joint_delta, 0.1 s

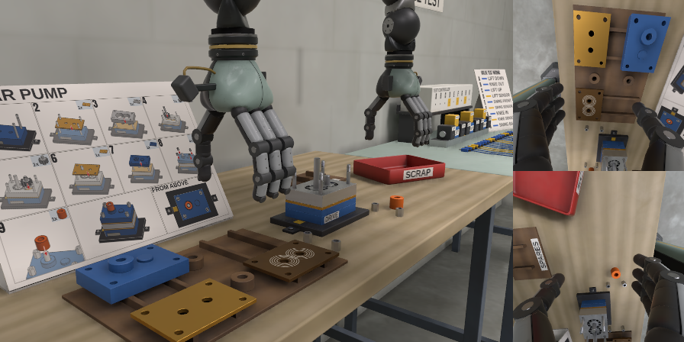R joints 91 48 -117 119 -66 -12 -21, 413 -234 143, 0 0 -100, -100 1 0, 103, tips 0 -61 145, 23 59 147, 0 59 147, -23 59 147. L joints 97 66 -124 126 -65 -13 -35, 370 321 153, 0 -1 -100, 100 -1 0, 103, tips 0 61 145, 23 -59 147, 0 -60 147, -23 -60 147. Torso joints 924. Base. Camera -32 738 287, 65 -73 -21, -75 -66 -1

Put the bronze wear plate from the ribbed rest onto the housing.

R501500501500499501500501t500500500i500500500m500500500r500500500 L501580499488489495413501t500500500i500500500m500500500r500500500 T499 B500500500
